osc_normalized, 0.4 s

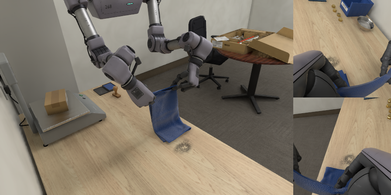R 517 -81 219, -47 61 -64, 86 14 -49, 1, tips 15 29 124, 20 46 124, 5 45 63, -12 43 56, -28 40 50. L 512 38 219, -45 -66 -61, -86 14 49, 1, tips 14 -28 125, 20 -45 124, 5 -45 63, -12 -43 56, -28 -40 51. Base. Camera 1152 -436 649, -77 39 -51, 49 87 -7

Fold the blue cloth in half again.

[-0.091, 0.030, -0.278, -0.009, 0.008, 0.011, 1.00, 0.000, 0.000, 0.000, 0.000, 0.000, 0.000, 0.000, 0.000, 0.000, 0.000, 0.000, 0.000, 0.000, 0.000, 0.000, -0.130, 0.026, -0.269, -0.002, 0.013, 0.003, 1.00, 0.000, 0.000, 0.000, 0.000, 0.000, 0.000, 0.000, 0.000, 0.000, 0.000, 0.000, 0.000, 0.000, 0.000, 0.000, 0.000, 0.000, 0.000]
